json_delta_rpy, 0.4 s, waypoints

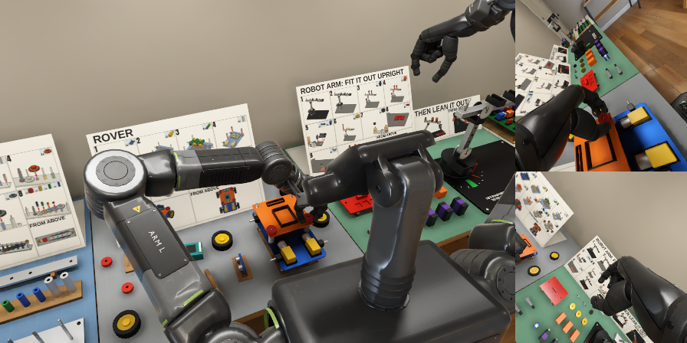R 460 -350 410, 0 0 -100, 91 42 0, 17, tips 15 24 124, 15 69 126, 7 44 74, -10 40 66, -21 40 59. L 387 -58 103, 0 0 -100, -14 99 0, 17, tips 16 -29 125, 24 -61 125, 6 -63 126, -10 -42 56, -22 -41 51. Base. Camera -156 249 758, 73 -23 -64, -30 -95 0

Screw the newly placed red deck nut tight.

{"right": {"position": {"x": 0.0, "y": -0.6, "z": -0.3}, "rotation": {"roll": 0.0, "pitch": -0.3, "yaw": 0.0}, "grip": 0.19, "thumb": {"thumb_x": 0.4, "thumb_y": -0.4, "thumb_z": 0.6}, "index": {"index_x": -0.2, "index_y": -1.0, "index_z": -0.3}, "middle": {"middle_x": -0.1, "middle_y": 0.1, "middle_z": 0.0}, "ring": {"ring_x": 0.0, "ring_y": 0.1, "ring_z": 0.0}, "little": {"little_x": -0.2, "little_y": -0.3, "little_z": 0.6}}, "left": {"position": {"x": 0.5, "y": 0.4, "z": 0.3}, "rotation": {"roll": 0.1, "pitch": 0.1, "yaw": -35.7}, "grip": 0.03, "thumb": {"thumb_x": -2.0, "thumb_y": -13.0, "thumb_z": -3.0}, "index": {"index_x": -1.1, "index_y": 5.3, "index_z": -1.6}, "middle": {"middle_x": -0.3, "middle_y": 6.5, "middle_z": -2.5}, "ring": {"ring_x": 0.0, "ring_y": -0.8, "ring_z": -0.9}, "little": {"little_x": 0.5, "little_y": 0.0, "little_z": -0.1}}, "base": {"forward": 0.1, "left": -0.1, "turn_left": 0.0}}
